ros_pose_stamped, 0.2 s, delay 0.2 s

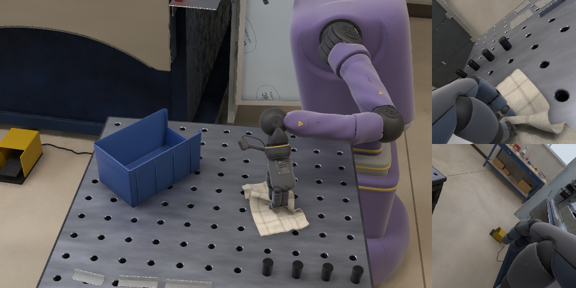R 412 37 1049, 0 0 -100, 100 0 0, 83, tips 17 -11 104, 26 92 107, 7 92 107. L 247 716 816, 2 -1 -100, 44 -90 1, 0, tips 17 -32 106, 26 -46 107, 7 -46 107. Camera 217 1809 1815, 13 -79 -60, -98 -18 2
right_pose: {position: {x: 0.4120, y: 0.0367, z: 1.0486}, orientation: {x: 0.707, y: 0.707, z: -0.001, w: 0.000}}
right_gripper: {position: 0.0826}
right_thumb: {thumb_x: 0.0167, thumb_y: -0.0108, thumb_z: 0.1042}
right_index: {index_x: 0.0263, index_y: 0.0918, index_z: 0.1066}
right_middle: {middle_x: 0.0072, middle_y: 0.0918, middle_z: 0.1066}
left_pose: {position: {x: 0.2467, y: 0.7157, z: 0.8156}, orientation: {x: 0.974, y: 0.228, z: 0.009, w: 0.005}}
left_gripper: {position: 0.0000}
left_thumb: {thumb_x: 0.0170, thumb_y: -0.0320, thumb_z: 0.1058}
left_index: {index_x: 0.0263, index_y: -0.0455, index_z: 0.1065}
left_middle: {middle_x: 0.0072, middle_y: -0.0455, middle_z: 0.1065}

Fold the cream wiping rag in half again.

right_pose: {position: {x: 0.4120, y: 0.0368, z: 1.0486}, orientation: {x: 0.707, y: 0.707, z: -0.001, w: 0.000}}
left_pose: {position: {x: 0.2473, y: 0.7132, z: 0.8379}, orientation: {x: 0.974, y: 0.228, z: 0.008, w: 0.006}}
left_thumb: {thumb_x: 0.0178, thumb_y: -0.0418, thumb_z: 0.1040}
left_index: {index_x: 0.0263, index_y: -0.0386, index_z: 0.1046}
left_middle: {middle_x: 0.0072, middle_y: -0.0396, middle_z: 0.1056}
